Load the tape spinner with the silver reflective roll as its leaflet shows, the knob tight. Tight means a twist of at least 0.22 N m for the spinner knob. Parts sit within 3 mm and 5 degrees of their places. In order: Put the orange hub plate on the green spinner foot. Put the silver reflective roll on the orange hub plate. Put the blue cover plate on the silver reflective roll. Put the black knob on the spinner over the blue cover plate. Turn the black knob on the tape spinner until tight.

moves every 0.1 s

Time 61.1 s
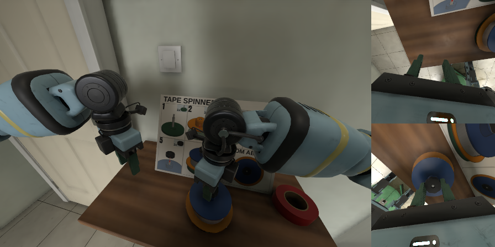C530 R518580301500600500560500580036e589538275 L461569312500600500580500440049e388533294 E513530

R501500500500500500500
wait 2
R500500500500516500500
R500500500500534500500e500491499
R500500500500547500500e501481497
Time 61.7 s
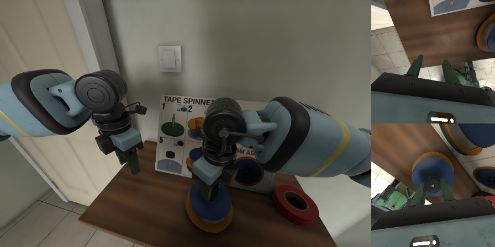C530 R518580301500600500577500564035e589536275 L461569312500600500580500440049e388533294 E513530

R500500500500555500500
R501500501500559500500
R501500501500560500500e500490498 Le500501500
R501500501500560500500
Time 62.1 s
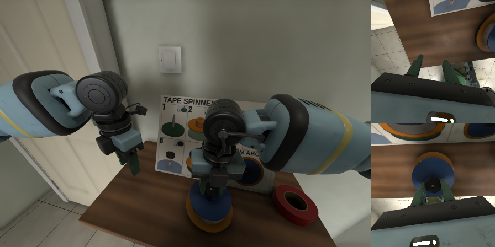C530 R518581301500600500600500496035e590532274 L461570312500600500580500440049e388533294 E513530

R502500501500560500500
R502500501500560500500
R501500501500561499500e499490498
R501500501500561499500
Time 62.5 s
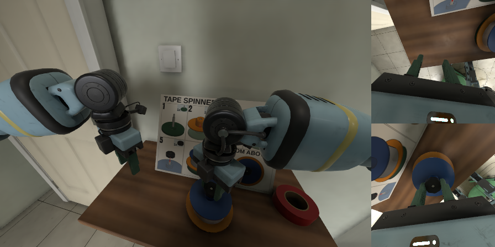C530 R518580301500600500550500413035e590527273 L461569312500600500580500440049e388533294 E513530

R501500501500560500500
R502500501500558500500
R502500500500556500500
R502501500500556500500
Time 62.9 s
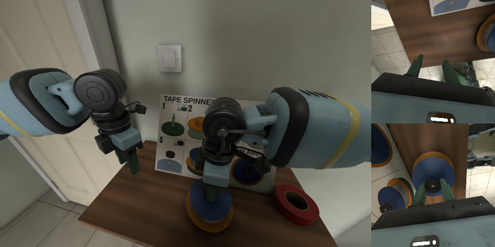C530 R518580301500600500476500403035e590524272 L461569311500600500580500440049e388533294 E513530

R502501500500558500500
R501501500499560500500
R501501500499560500500
R501501500500559500500e498488497
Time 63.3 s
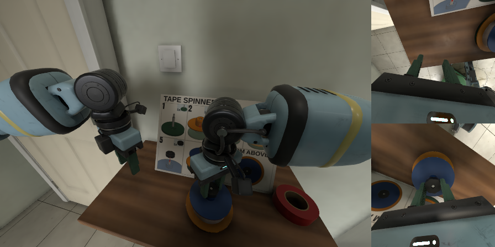C530 R518580301500600500406500465035e589521271 L461569311500600500580500440049e388533294 E513530

R501501500500560500500
R501501500500560500500
R501501500499560500500e496486496
R501500500499560500500
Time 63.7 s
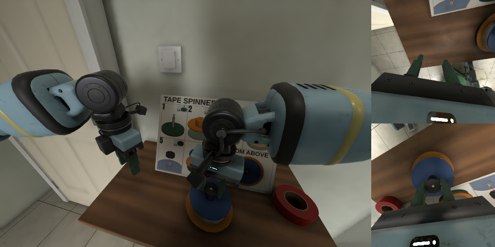C530 R518581301500600500414500551035e588516270 L461569312500600500580500440049e388533294 E513530

R501500500500559499500
R501500500500551499500
R501500501500540500500
R501500501500526500500
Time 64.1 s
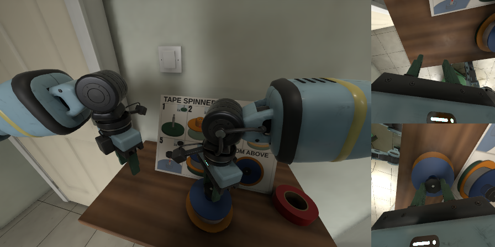C530 R518581301500600500472500596035e586511268 L461569312500600500580500440049e388533294 E513530

R501500501500515500515
R501500501500507500511
hold
hold
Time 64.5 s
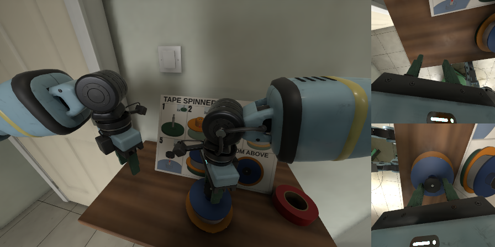C530 R518581301500600500486500599046e586510268 L461569312500600500580500440049e388533294 E513530

hold
hold
R500500499500484500500
R500500499500466500500
R500500500500453500500
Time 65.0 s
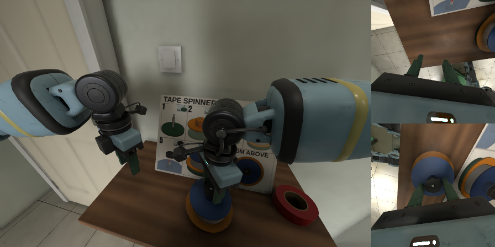C530 R518581301500600500462500593046e587512269 L461569312500600500580500440049e388533294 E513530

R500499500500445500500e502511504
R500500500500441500500
R500500500500440500500
R500500500500441500500
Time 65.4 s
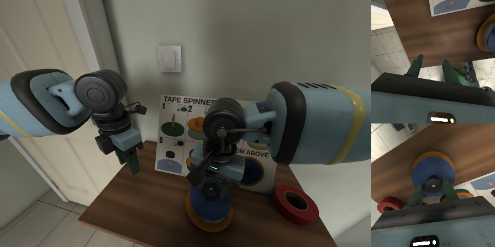C530 R518580301500600500406500533046e588517270 L461569312500600500580500440049e388533294 E513530

R499500499500440500500e501509503
R499500500500440500500
R500499500500440500500
R500499501500440500500
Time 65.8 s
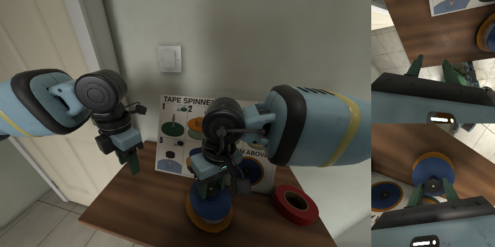C530 R518580301500600500415500448046e589522272 L461569312500600500580500440049e388533294 E513530

R500500501500440500500
R500501500500440500500e500507502
R500501499500440500500
R500501499500441500500
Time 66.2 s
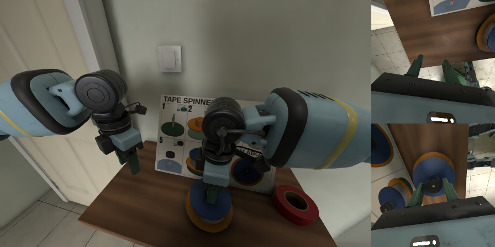C530 R518580301500600500488500401046e589526273 L461569312500600500580500440049e388533294 E513530

R500500500500441500500
R500499500500440500500
R501500500500440500500e500505501
R500500500500440500500
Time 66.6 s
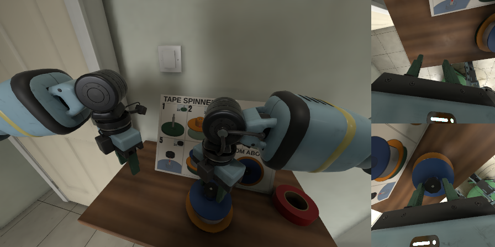C530 R518580301500600500561500421046e590530273 L461569312500600500580500440049e388533294 E513530

R500500500500440500500
R500501500500440500500
R500501500500440500500
R500500500500440500500e499504501
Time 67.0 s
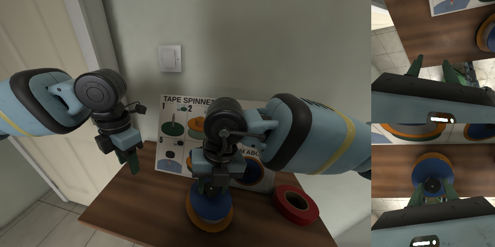C530 R518580301500600500600500509046e590534274 L461569311500600500580500440049e388533294 E513530

R500500500500443500500
R500499501500451500500
R500500500500463500500
R500500500500476499500
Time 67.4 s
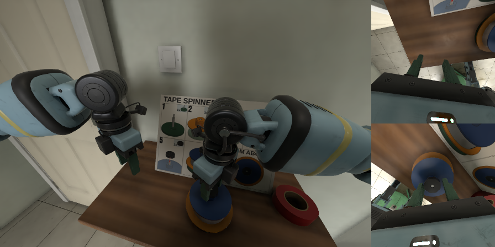C530 R518580301499600500573500568046e590536274 L461569312500600500580500440049e388533294 E513530

R500501500500487499484
R500500500500495500500
R500500500
R501500501500500500500
hold
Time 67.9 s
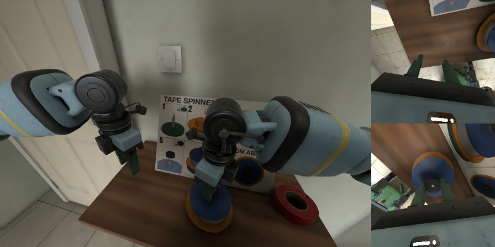C530 R518580301500600500559500580035e590536275 L461569312500600500580500440049e388533294 E513530

hold
R501500501500513500500
R501500500500527500500
R501500500500539500500e500493499
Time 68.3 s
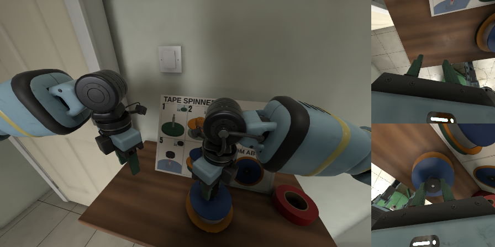C530 R518580301500600500578500563035e590536275 L461569312500600500580500440049e388533294 E513530

R501500500500547500500
R501500500500552500500
R501500501500552500500
R501500501500552500500
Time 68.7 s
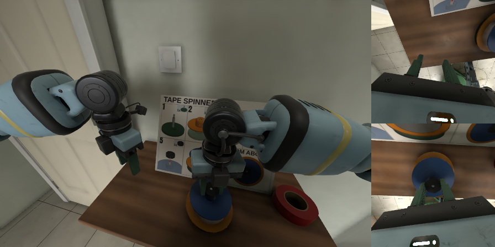C530 R518581301500600500600500494035e590534274 L461569312500600500580500440049e388533294 E513530

R501500501500552500500e501492499
R501500501500553500500
R501500501500553500500
R501500501500552500500
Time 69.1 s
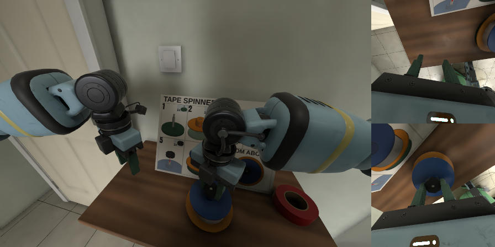C530 R518580301500600500575500434035e590531274 L461569312500600500580500440049e388533294 E513530

R501500501500552500500e500491498
R501500501500553500500
R501500501500552499500
R501500501500552499500
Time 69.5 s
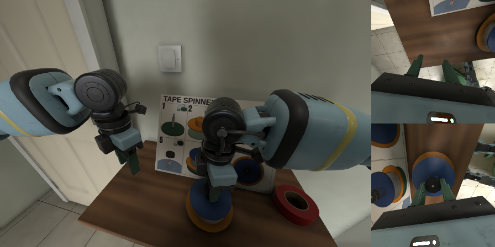C530 R518580301500600500500500400035e589528273 L461569312500600500580500440049e388533294 E513530

R501500501500552500500e498489498
R501500501500552500500
R501500500500553500500
R501501500500552500500
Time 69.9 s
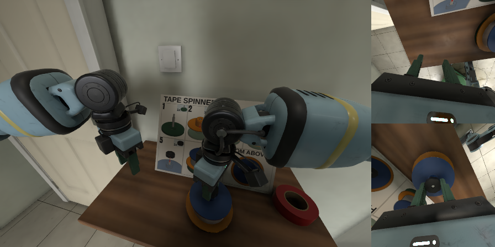C530 R518580301500600500431500428035e589524272 L461569312500600500580500440049e388533294 E513530

R501501500500551500500
R501501500500548500500
R501501500500543500500e499490497
R501501500500538500500
